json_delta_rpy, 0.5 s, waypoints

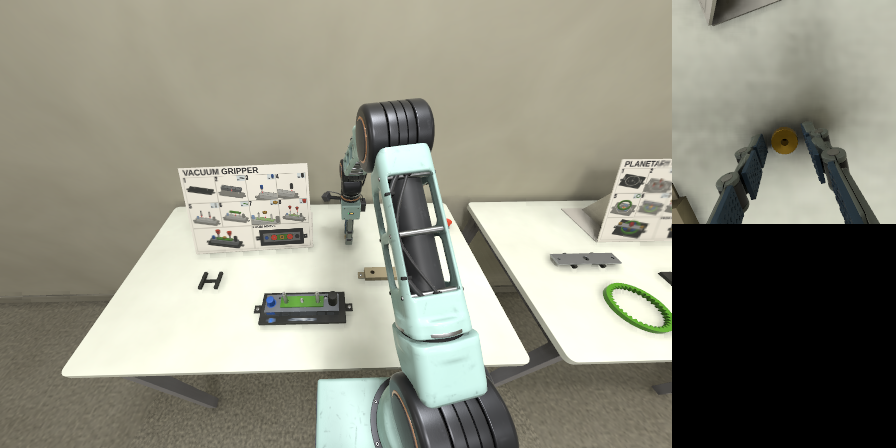R 585 72 25, 0 0 -100, 100 0 0, 44. Base. Camera 1 133 676, 70 -2 -71, -2 -100 0

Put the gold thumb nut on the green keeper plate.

{"arm": {"position": {"x": -0.4, "y": -0.2, "z": -0.5}, "rotation": {"roll": -0.4, "pitch": 0.0, "yaw": 0.5}, "grip": 0.03}, "base": {"forward": -0.3, "left": 0.3, "turn_left": 0.0}}
